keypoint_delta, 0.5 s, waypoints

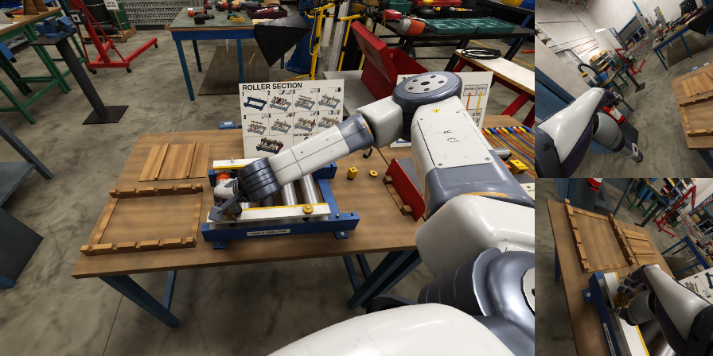R -100 520 362, 0 100 -1, -74 1 68, 22, tips 15 29 124, 24 66 125, 6 66 125, -10 43 56, -22 41 51. L -530 170 88, -19 91 38, 41 42 -81, 96, tips 15 12 123, 21 -106 124, 4 -106 125, -13 -107 122, -28 -104 102. Base. Camera 655, 0 72 69, 100 0 0

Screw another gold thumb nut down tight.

R499501501461500504537499500t503518494i499493498m500493497r500500499l500500500 L499501500 B500500500
